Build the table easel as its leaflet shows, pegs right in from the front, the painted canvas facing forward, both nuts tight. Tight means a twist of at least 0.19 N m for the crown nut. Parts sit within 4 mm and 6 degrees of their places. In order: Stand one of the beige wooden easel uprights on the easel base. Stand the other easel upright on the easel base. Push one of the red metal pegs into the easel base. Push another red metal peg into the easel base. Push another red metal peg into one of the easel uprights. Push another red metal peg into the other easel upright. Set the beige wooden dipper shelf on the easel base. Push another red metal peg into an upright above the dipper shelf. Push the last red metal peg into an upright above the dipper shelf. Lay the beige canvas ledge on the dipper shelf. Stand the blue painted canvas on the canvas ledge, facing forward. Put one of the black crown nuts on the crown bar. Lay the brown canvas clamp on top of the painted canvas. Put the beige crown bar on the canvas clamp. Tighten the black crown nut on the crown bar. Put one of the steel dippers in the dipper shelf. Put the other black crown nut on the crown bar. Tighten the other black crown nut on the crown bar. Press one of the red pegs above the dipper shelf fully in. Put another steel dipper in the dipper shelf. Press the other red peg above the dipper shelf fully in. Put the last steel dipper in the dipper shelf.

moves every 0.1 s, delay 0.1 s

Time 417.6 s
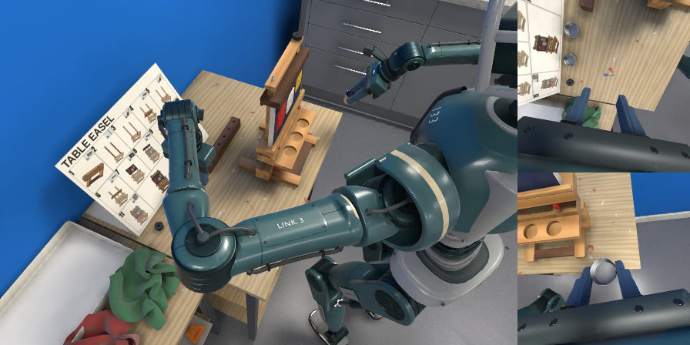C555 R578689459445582515526500597036e683642454 L464676370500600500592500461042e484615298

L480518497500483500503
L479517497500483501500
L479517497500482501500
L480517496500482500500
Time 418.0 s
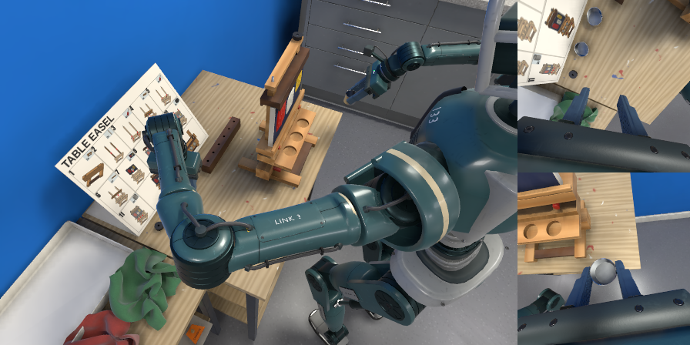C555 R578689459445582515526500597036e683643454 L455684369500600500599500487045e483616300

L481518495500483500500e498499508
L481517496500483501500
L482516497500484501500
L484518497500486500500e498508507
